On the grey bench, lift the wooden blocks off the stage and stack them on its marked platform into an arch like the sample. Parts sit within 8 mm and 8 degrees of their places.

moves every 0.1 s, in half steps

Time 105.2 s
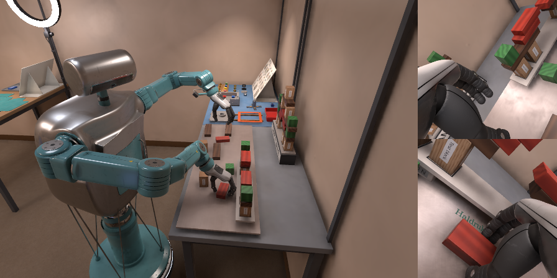C531 R510677439500600500596500471047t515516624i521578625m504578625e458609382 L514631516500600500412500547053t515487624i521419625m504419626e446599581

Rt500510500i500490500m500490500
Rt500505500i500497500m500498500
Rt500499500i500499500m500499500
Rt500506499i500497499m500497499
Rt501514497i500490498m500494498
Rt502521495i500487497m500492498
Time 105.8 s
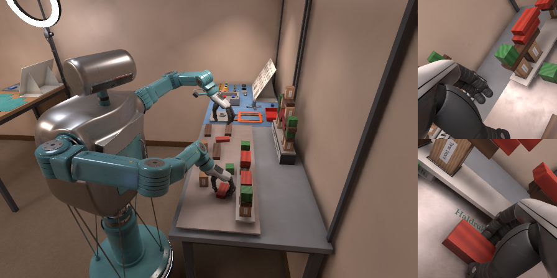C531 R510677439500600500596500471036t515521624i521572625m504572625e458609382 L514631516500600500412500547053t515487624i521419625m504419626e446599581

hold
R498490500i499487497
R496474499502498500500m500492498
R490446497502496500500
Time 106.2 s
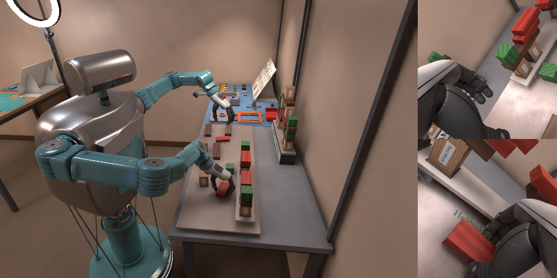C531 R510675439500600500596500472035t516522624i521571625m504572625e458607381 L514632516500600500412500547053t515487624i521419625m504419626e446599581

R481416491500494500500
R488392484500490500500e493432467
R512384475500486500500e489428466
R545390470500486500500e488440474
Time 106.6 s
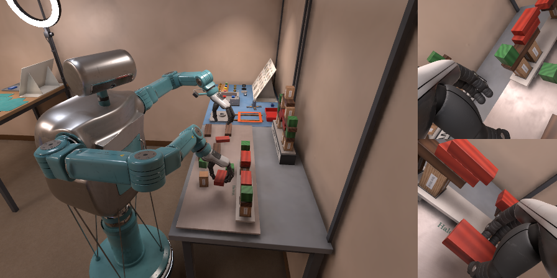C531 R509654436501600500598499478034t516522624i521571625m504571625e456595374 L514631516500600500412500547053t515487624i521419625m504419626e446599581

R576408467500488502500e493460493
R592430469500490502500e500480510
R591454475500492500500e505488523
R574478481500494498500
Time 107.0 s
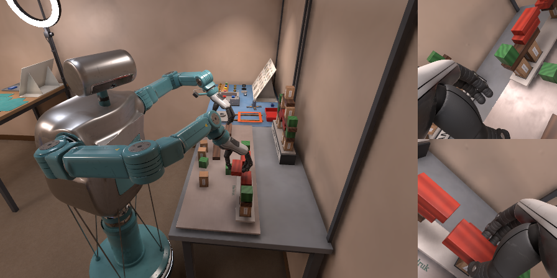C531 R524640431499600500599501485034t516522624i521571625m504571625e456589375 L514632516500600500412500547053t515487624i521419625m504419626e446599581

R548496487500496498500
R526506492
Rt500520495m501493498
R502502500
